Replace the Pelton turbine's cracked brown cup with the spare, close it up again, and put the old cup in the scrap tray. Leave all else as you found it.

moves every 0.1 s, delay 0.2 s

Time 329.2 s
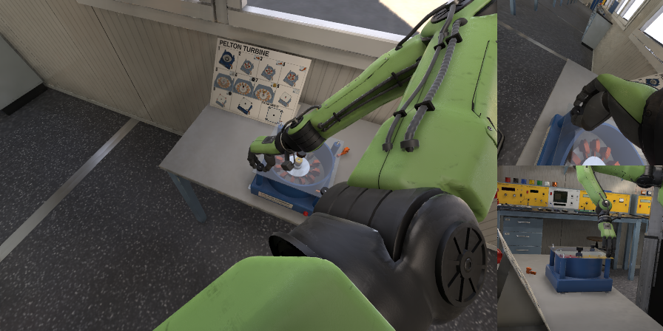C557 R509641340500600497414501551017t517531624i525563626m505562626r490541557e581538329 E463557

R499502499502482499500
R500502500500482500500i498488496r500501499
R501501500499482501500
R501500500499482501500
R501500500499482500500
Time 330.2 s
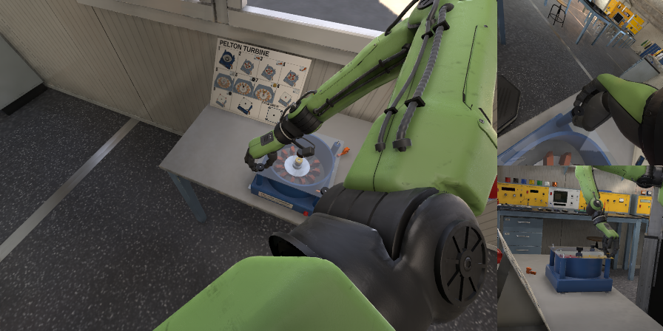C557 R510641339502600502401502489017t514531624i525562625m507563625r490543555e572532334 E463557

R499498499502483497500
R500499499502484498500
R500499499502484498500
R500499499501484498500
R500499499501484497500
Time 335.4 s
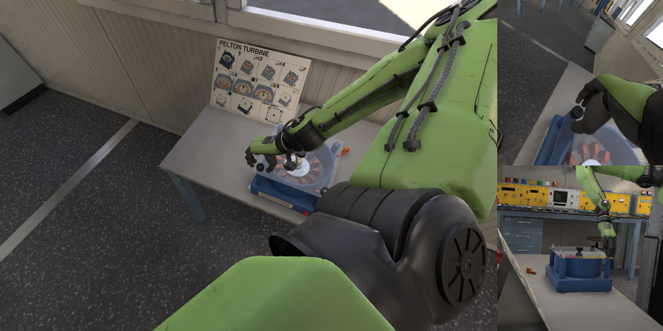C557 R509641340500600495418503557039t515520624i524574625m506574625r490540566e579536330 E463557

R499501501498516495500
R499501500500516495500
R499501500501515496500
R499501500502514497500
R499501499503514498500
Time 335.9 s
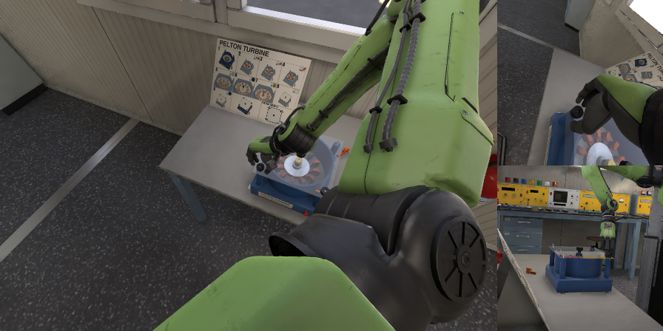C557 R509641340505600492439510578039t515520624i524574625m506574625r490540566e562529338 E463557

R499500499504513500500
R500500499504513501500
R500500499503510501500
hold
R500500500
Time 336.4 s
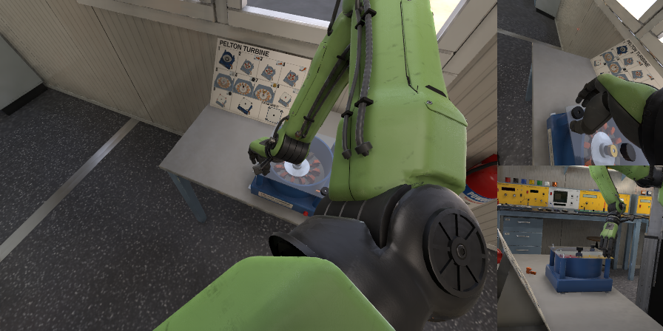C557 R509642340504600497458505591039t515520624i524574625m506574625r490540566e547528342 E463557

R500500501500500500500
R500500500t500504500i500495500m500495500
hold
Ri500495500m500495500
R500500500t499503500i500495500m500495500
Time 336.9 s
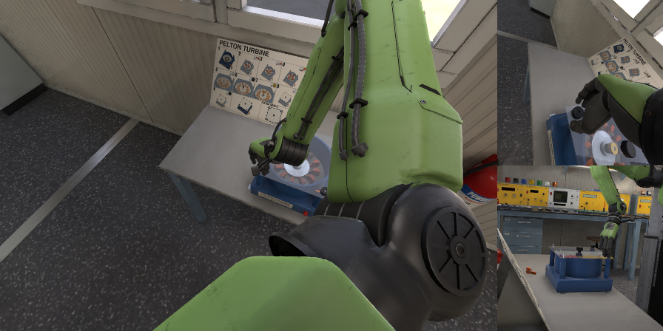C557 R509642340504600497459505591033t516523624i524570625m506571625r490540566e546528343 E463557

Rt499503500i500495500m500495500
Rt500503500i500495500m500495500
Rt500504500i500495500m500495500
Rt500504500i500495500m500495500
Rt500499500i499500500m500495500
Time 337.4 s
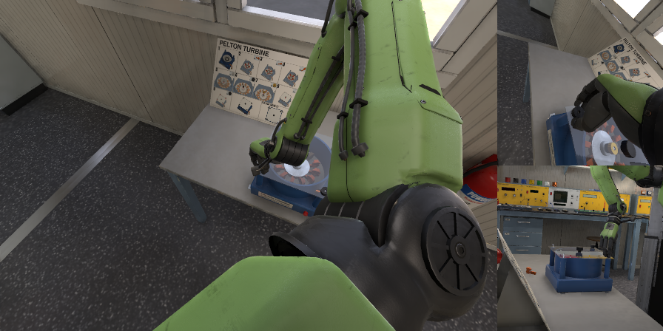C557 R509642341504600497459505591021t515527624i524563626m506563626r490540566e546528343 E463557

Rt501504499i499497499m500498499
Rt501513497i499493498m500495497r500500498
Rt502519495i499490497m500492496r500500497
R500500500499497499500t501515496i499492497m500494497
R500500500498493499500t502515496i499491497m500492497r500500497
R500499500497489499500r500500497
R500499500496487500500m500493497
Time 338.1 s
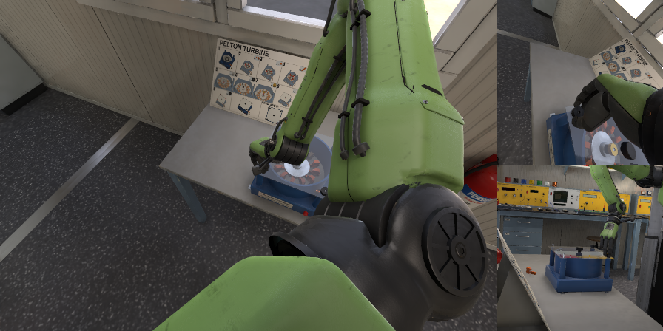C557 R509642341505600495455506589018t515528624i524562625m506561625r490540563e549528342 E463557

R501499500497486501500r500500497
R501499499497485502500t500516495
R500499499498485503500t499518495i497489497m499492497r500501497
R500498499500485505500t499519493i497488496m499491496
R501498499502484506500t499520493i497487496m500490496r500501498
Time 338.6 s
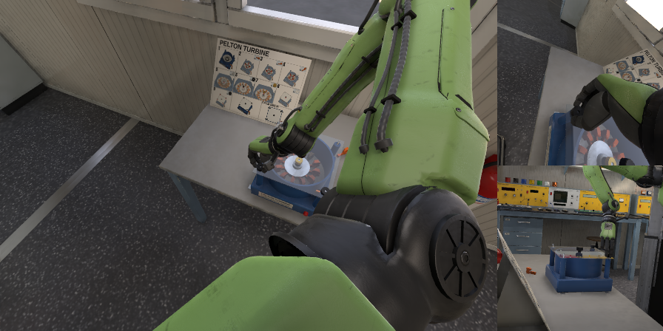C557 R509642340505599491433510574018t517529624i525563626m506561625r490541558e566530337 E463557

R501498499503484505500r500501499
R500499498504483503500
R499500498505483501500t498518494r500501499
R499500498504483500500
R499501499503483499500
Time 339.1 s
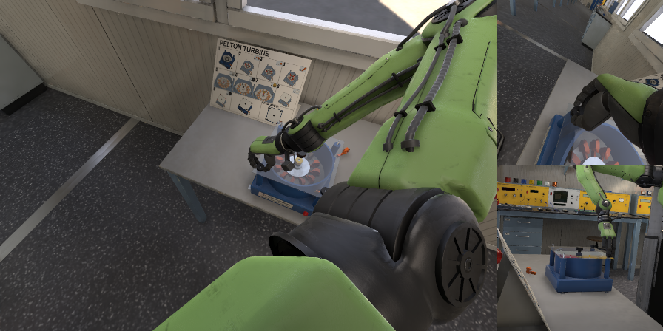C557 R509641340500600498414501551017t516530624i524563626m507562626r490542556e581538329 E463557

R499501499502482499500
R499501500500482500500
R500501500499482501500
R501501500498482501500
R501500500499482500500
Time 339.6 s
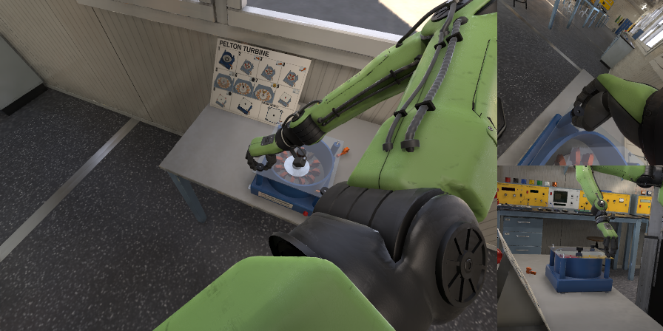C557 R509642340500600500402500521017t515529624i524562626m507561625r490543556e579536331 E463557

R501499499501483498500
R501499499503483498500
R501499499503482498500
R500499499503482498500
R500499499503483497500
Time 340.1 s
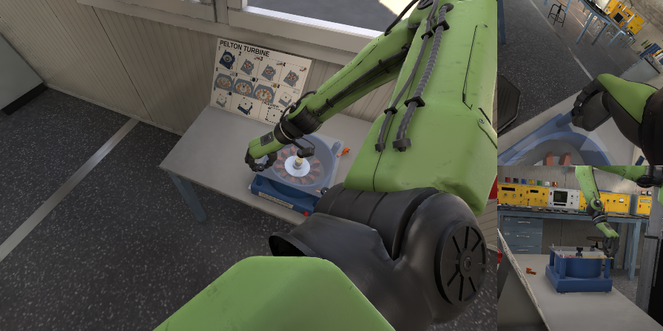C557 R510642339502600502401502489017t515530624i524562626m507562626r490543556e572532334 E463557

R500499499502483497500
R500499499502483497500t501518494m499488494
R500499500502484497500
R500499500502484498500
R500500500501485498500
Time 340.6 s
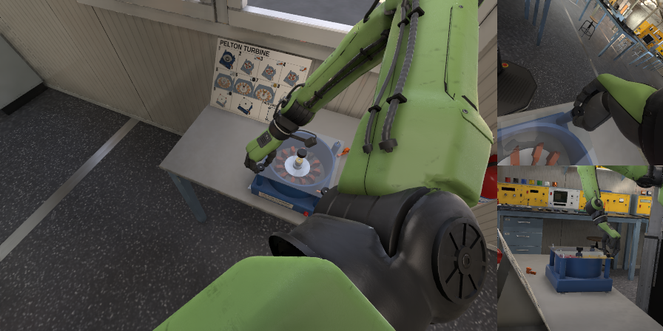C557 R510641339505600507409507459017t514530624i524562626m506562626r490543556e562527338 E463557

R500500500500485498500
R500500500500485498500
R500500500500486498500
R500500500500487498500
R501500500500487499500t503519494
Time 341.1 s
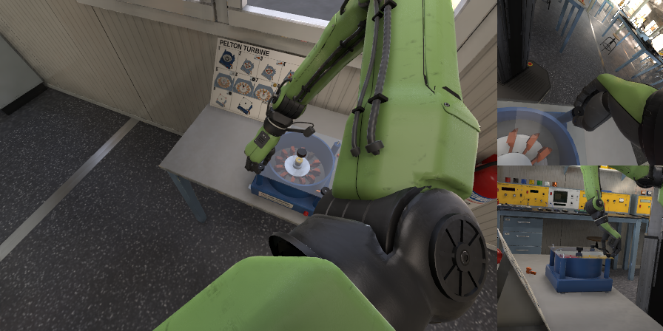C557 R511641339505599509424510436017t514530624i524562626m506562625r490543556e552525340 E463557

R501500500500490499500
hold
hold
hold
Rt501510498i499494498m500494498
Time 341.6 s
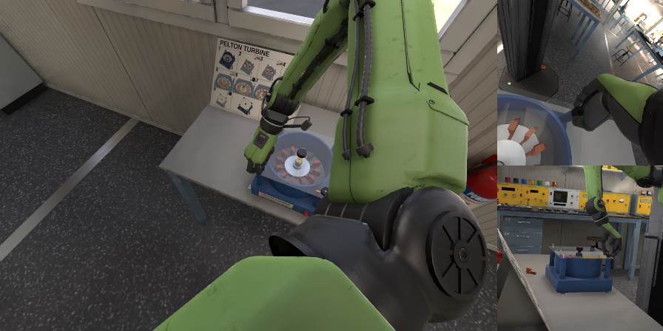C557 R511641339505599509434510426018t514530624i524562626m506562625r490543556e547524342 E463557

Rt500499500i500499500m500499500
Rt500498500i500501500m500501500
Rt500498500i500503500m500503500
Rt500497500i500504500m500503500
Rt500493500i500510499m500508499r500499502
Rt501493500i500509499m501511499r500499505
Rm501508499r500499505
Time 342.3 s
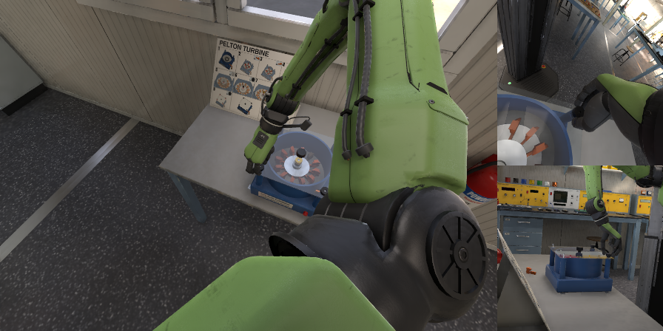C557 R511642339505599509434510426028t514525624i524568626m505568626r490542556e546524342 E463557

Rm501503500r500499506
Rt500499500m500499500r500499505
R499500500500502500500r500499504
R499500500501507500500
R500499500501512501500r500500501
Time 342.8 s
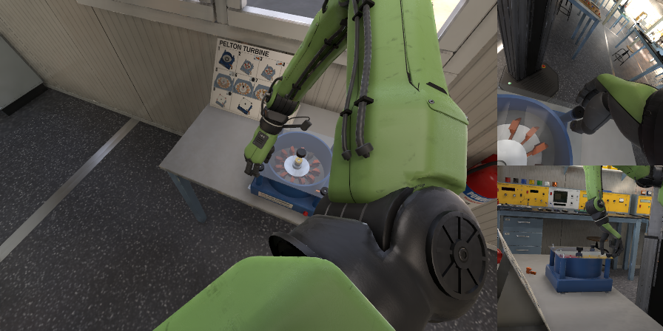C557 R510641339505599509433511427040t515520624i524574625m506574625r490540565e546524342 E463557

R500499500501514501500r500500501
R501499499500514501500
R500500500500514502500
R500500500500515502500
R500500500499515502500
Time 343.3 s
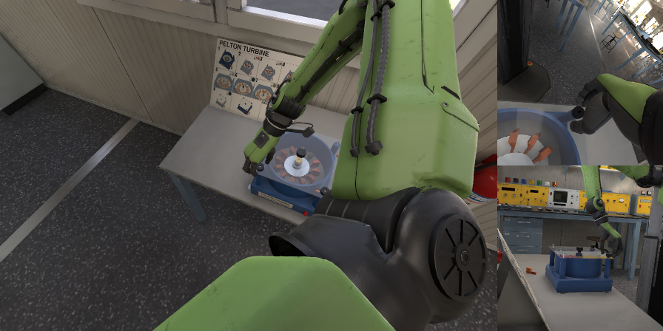C557 R510641339506599509417510445040t515520624i524574625m506574625r490540566e555525340 E463557

R500499500499516502500
R499499500499516502500
R500500500498516502500
R500500500498517503500
R500501501498517503500
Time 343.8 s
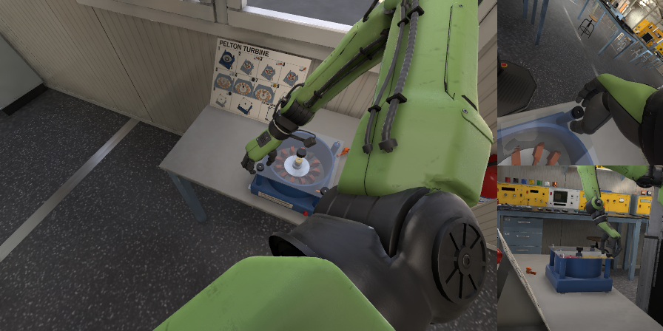C557 R510641339504600505404506471040t515520624i524574625m506574625r490540566e565528337 E463557

R501501501497517503500
R500501500497517502500
R500501500498518502500
R500501500499518501500
R500501500499518501500
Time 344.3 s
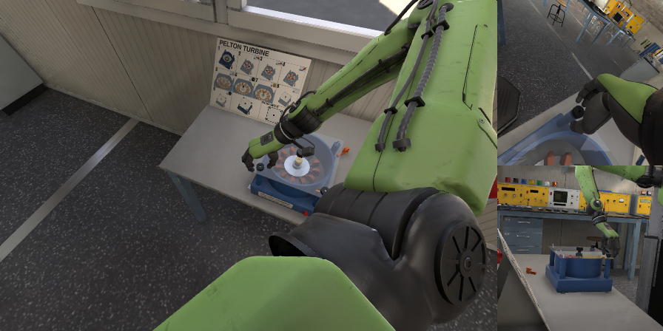C557 R510642339501600500400501503040t515520624i524574625m506574625r490540566e575534332 E463557

R499501500500517500500
R499500499502517499500
R500499499501518499500
R500498500499518500500
R500498500498517501500
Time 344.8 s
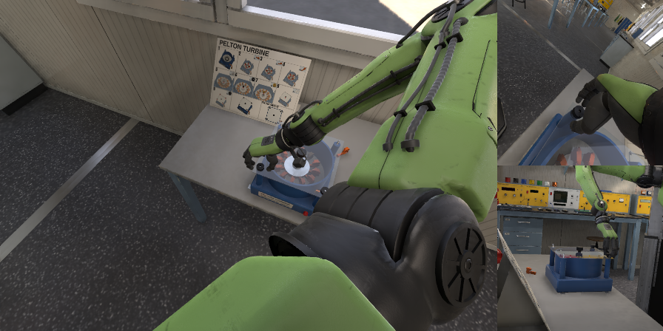C557 R509642340501600500406501535040t515520624i524574625m506574625r490540566e580537330 E463557

R500499501497517501500
R500499501496517499500
R499499501495516497500
R499499500496516496500
R499500500498516495500
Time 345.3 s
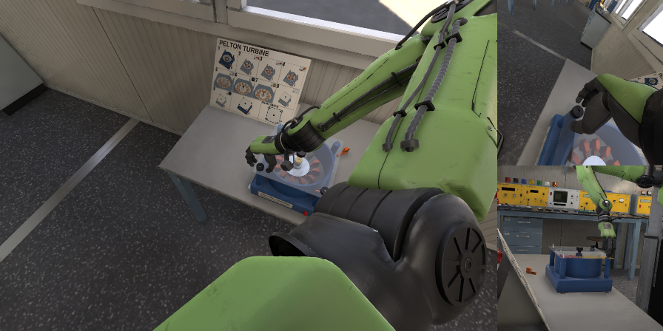C557 R509641340501600494422504562040t515520624i524574625m506574625r490540566e576535332 E463557

R499501499500515495500
R499501499501515496500
R499501500502515497500
R500501500503514498500
R500500499504513499500
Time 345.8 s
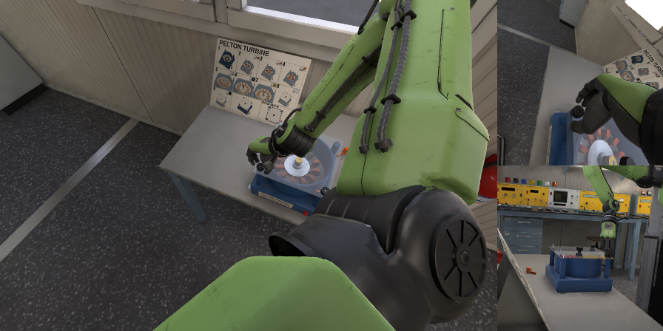C557 R509641340506600492443509582040t515520624i524574625m506574625r490540566e558528339 E463557

R500500499504513501500
R500500500503510501500
hold
hold
hold
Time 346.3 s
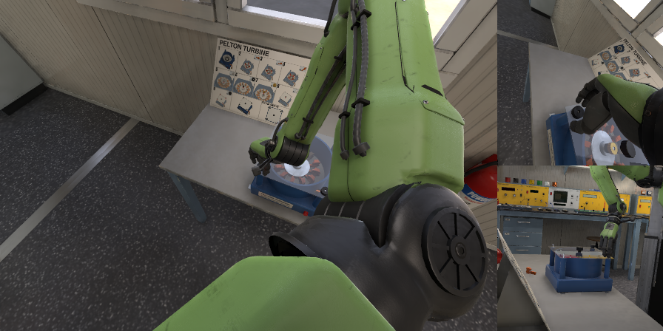C557 R509642340504600497459504591040t515520624i524574625m506574625r490540566e547528343 E463557

Rt500505500i500496500m500496500
hold
Ri500496500m500496500
Rt500504500i500496500m500496500
Ri500496500m500496500
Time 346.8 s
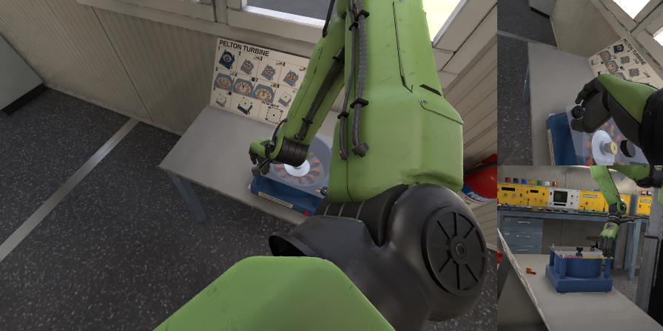C557 R509642340504600497459504591031t515524624i524571625m506570625r490540566e547528343 E463557

Rt500504500i500496500m500496500
Rt500504500i500496500m500496500
Rt500504500i500496500m500496500
Rt500499500i500496500m500496500
Ri499500500m500496500
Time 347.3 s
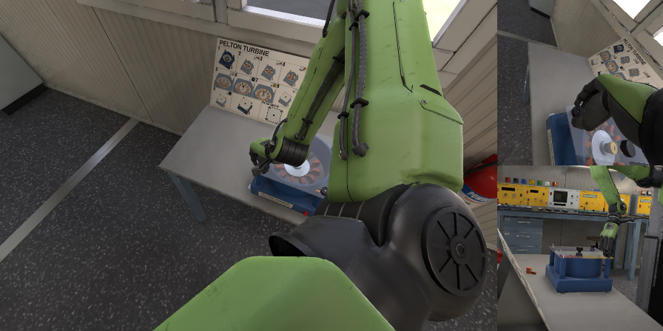C557 R509642340504600497459504591021t515528625i524565625m506564625r490540566e547528343 E463557

R500500500499498500500t501508498i499497499m500498499r500500499
R500500500497493499500t501517495i499494498m500495497r500500497
R500500500496488499500t502523493i499490497m500491496
R500499500496486499500r500500497
R500499500497486501500i498490497r500500497
R500498500497486502500i498489497
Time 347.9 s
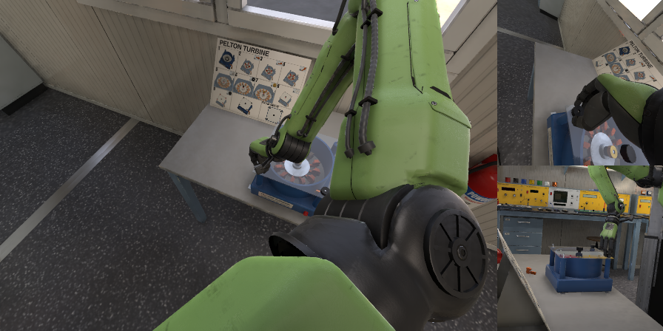C557 R509642340506600494448508585018t516530624i524564625m507562624r490540563e555528340 E463557

R500498500498485504500r500500497
R500498499500485505500
R499498499501485505500t500519493m499491496r500501497
R499498499503484504500
R499499498504483503500
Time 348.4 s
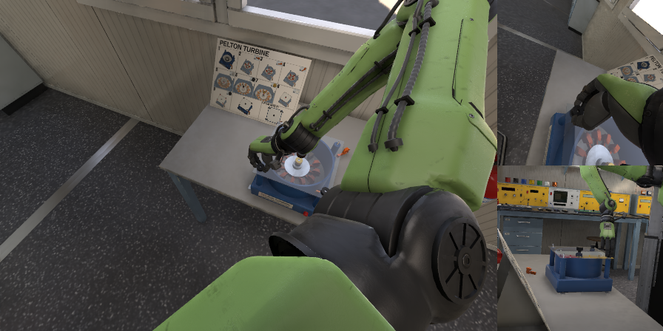C557 R509641340502600492427507568018t516531624i524565626m507562625r490540559e574534333 E463557

R499500498505483502500i498488496r500501498
R499500499504483500500
R498501499503483499500
R498501499502482499500
R499501499500482500500
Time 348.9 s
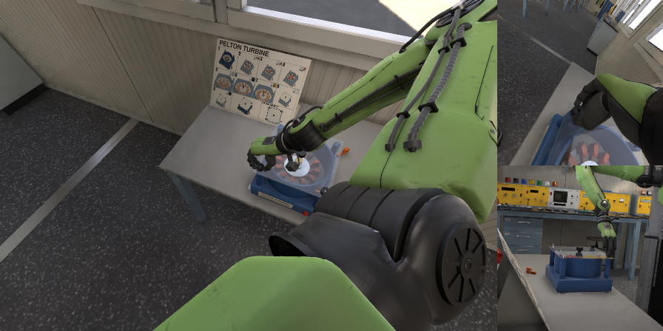C557 R509642340500600499410501543017t516531624i524564626m506562625r490542556e580537329 E463557

R500501500499482501500
R501500500498482501500
R501499499499483500500
R500499499501483499500
R500498498502482498500
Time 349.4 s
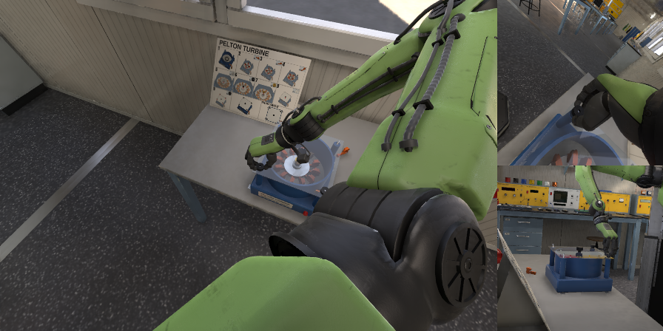C557 R509642340500600499401500511017t515531624i524564625m506562624r490542556e576534332 E463557

R500498498503482498500
R499498498503483498500
R499498498503483497500
R499498498502483497500
R499498498502483497500
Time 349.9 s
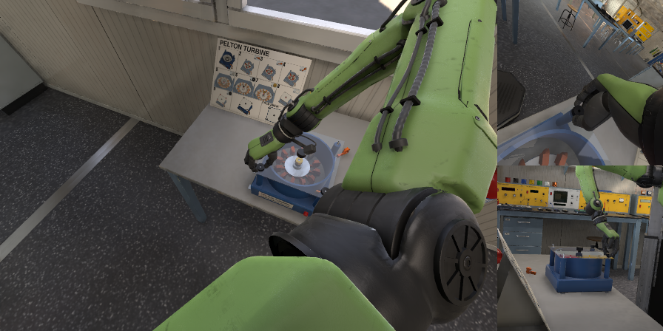C557 R510641339502600504402503483017t515531624i524564625m506562625r490542556e570531334 E463557

R499498498502484498500
R500499498501484498500
R500499499501484498500
R499499499500485498500
R500499499500486498500
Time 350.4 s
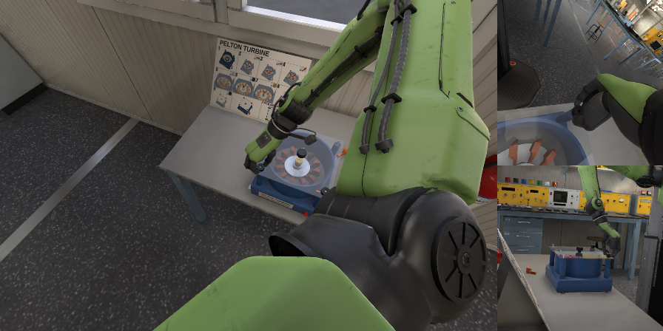C557 R510641339505600508413508451018t515531624i524564625m506563625r490542556e558526339 E463557

R500499499500486498500
R500499499500486498500
R500500499500487499500
R500500499499490499500
hold
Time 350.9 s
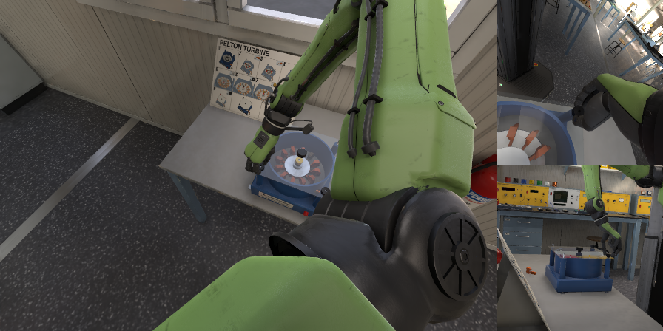C557 R511642339505599510429510430018t515531624i524564625m506563625r490542556e548524341 E463557

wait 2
Rt501509497i499494498m500495498
Rt501500500i500499500m500499500
Rt500499500i500502500m500501500
Rt500498500i500503500m500503500
Rt500497500i500504500m500504500
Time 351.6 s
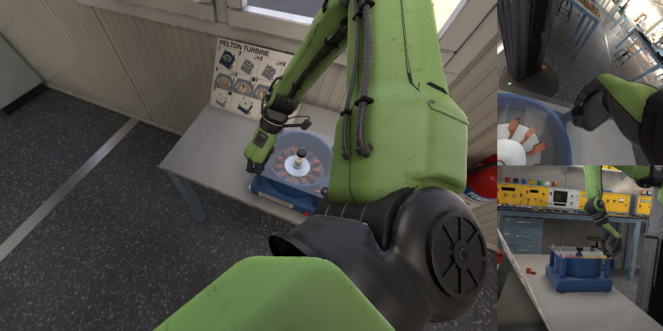C557 R511641339505599509434510426020t514529624i524564625m505564625r490542556e546524341 E463557

Rt500492500i500508500m500508500r500499502
Rt501492500m501508500r500499505
Rr500498506
Rr500499506
Rr500500505
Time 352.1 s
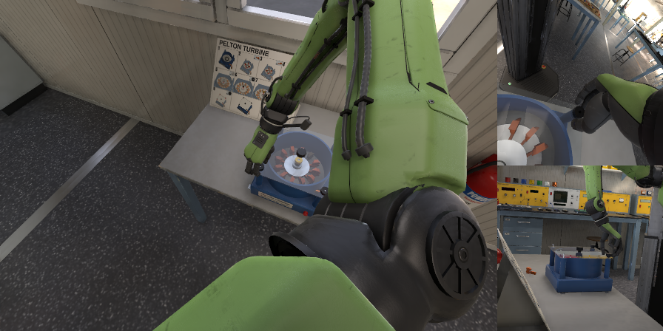C557 R510641339505599509434510426037t515521624i524573625m506573625r490541559e546524342 E463557

R500500500501503500500
R500499500501508500500r500500502
R500499499501511501500
R500499500501513501500
R500500500500514501500
